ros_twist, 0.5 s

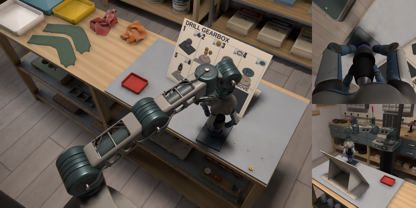R 620 -71 131, 0 0 -100, 100 -5 0, 67, tips 0 -43 158, 44 0 158, 0 43 157, -43 0 158. Camera 13 -276 1063, 46 39 -80, 59 -81 -6

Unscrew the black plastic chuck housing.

twist: {linear: {x: -0.001, y: 0.001, z: 0.000}, angular: {x: -0.01, y: 0.00, z: -1.63}}
gripper: {position: 0.052}
thumb: {thumb_x: 0.000, thumb_y: 0.013, thumb_z: 0.001}
index: {index_x: -0.020, index_y: 0.000, index_z: 0.001}
middle: {middle_x: 0.000, middle_y: -0.018, middle_z: 0.000}
ring: {ring_x: 0.010, ring_y: 0.000, ring_z: 0.000}
